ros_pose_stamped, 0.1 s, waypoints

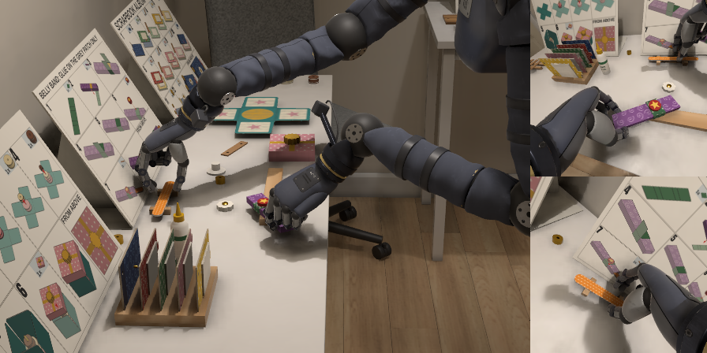R 665 -52 36, 3 0 -100, 100 0 3, 32, tips 15 23 124, 23 70 125, 6 70 125, -10 40 66, -21 39 59. L 426 83 28, 19 -38 -90, -84 -53 5, 16, tips 14 -26 124, 15 -68 125, 6 -45 63, -10 -43 56, -22 -42 51. Camera 341 1471 740, 8 -91 -41, -100 -7 -3
right_pose: {position: {x: 0.6654, y: -0.0523, z: 0.0359}, orientation: {x: 0.708, y: 0.706, z: 0.010, w: 0.010}}
right_gripper: {position: 0.0323}
right_thumb: {thumb_x: 0.0152, thumb_y: 0.0231, thumb_z: 0.1243}
right_index: {index_x: 0.0235, index_y: 0.0702, index_z: 0.1254}
right_middle: {middle_x: 0.0063, middle_y: 0.0705, middle_z: 0.1253}
right_ring: {ring_x: -0.0099, ring_y: 0.0403, ring_z: 0.0659}
right_little: {little_x: -0.0214, little_y: 0.0393, little_z: 0.0595}
left_pose: {position: {x: 0.4264, y: 0.0833, z: 0.0284}, orientation: {x: 0.857, y: -0.466, z: 0.181, w: 0.126}}
left_gripper: {position: 0.0159}
left_thumb: {thumb_x: 0.0144, thumb_y: -0.0259, thumb_z: 0.1243}
left_index: {index_x: 0.0149, index_y: -0.0685, index_z: 0.1251}
left_middle: {middle_x: 0.0064, middle_y: -0.0453, middle_z: 0.0628}
left_ring: {ring_x: -0.0097, ring_y: -0.0425, ring_z: 0.0561}
left_little: {little_x: -0.0220, little_y: -0.0418, little_z: 0.0513}

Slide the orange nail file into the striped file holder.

right_pose: {position: {x: 0.6655, y: -0.0524, z: 0.0279}, orientation: {x: 0.709, y: 0.706, z: 0.011, w: 0.011}}
right_gripper: {position: 0.0317}
right_thumb: {thumb_x: 0.0152, thumb_y: 0.0232, thumb_z: 0.1247}
right_index: {index_x: 0.0236, index_y: 0.0705, index_z: 0.1252}
right_middle: {middle_x: 0.0063, middle_y: 0.0710, middle_z: 0.1252}
right_ring: {ring_x: -0.0102, ring_y: 0.0401, ring_z: 0.0653}
right_little: {little_x: -0.0207, little_y: 0.0393, little_z: 0.0601}
left_pose: {position: {x: 0.4263, y: 0.0831, z: 0.0276}, orientation: {x: 0.857, y: -0.466, z: 0.180, w: 0.126}}
left_gripper: {position: 0.0008}
left_thumb: {thumb_x: 0.0146, thumb_y: -0.0340, thumb_z: 0.1228}
left_index: {index_x: 0.0160, index_y: -0.0602, index_z: 0.1233}
left_middle: {middle_x: 0.0064, middle_y: -0.0445, middle_z: 0.0624}
left_ring: {ring_x: -0.0098, ring_y: -0.0427, ring_z: 0.0559}
left_little: {little_x: -0.0214, little_y: -0.0409, little_z: 0.0520}
